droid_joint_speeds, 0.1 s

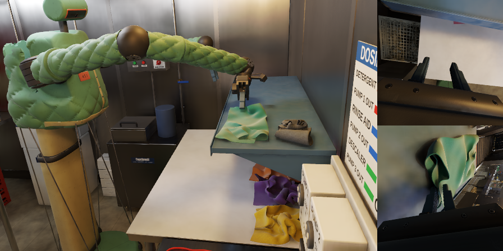R joints 104 14 -119 71 -102 108 -134, 951 -158 1276, 6 -77 -64, 5 -64 77, 14. L joints 81 70 -76 116 79 -86 45, 725 418 1275, 24 0 -97, 0 -100 0, 46. Torso joints 906. Base. Camera 1104 -1336 1646, -29 89 -34, 96 28 -8

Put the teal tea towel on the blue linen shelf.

[0.00, -0.04, 0.01, -0.03, 0.01, 0.02, 0.00, 0.88, 0.00, 0.00, 0.00, 0.00, 0.00, 0.00, 0.00, 0.49, 0.000, 0.000, 0.000, 0.00]
